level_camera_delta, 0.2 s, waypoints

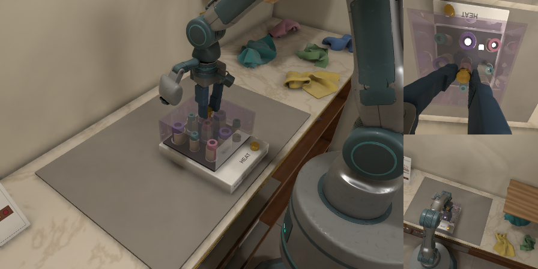R 14 560 757, 0 100 0, -74 0 -67, 28. Camera 727, 1 65 76, 100 -1 0

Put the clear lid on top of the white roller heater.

R501512499501501500473
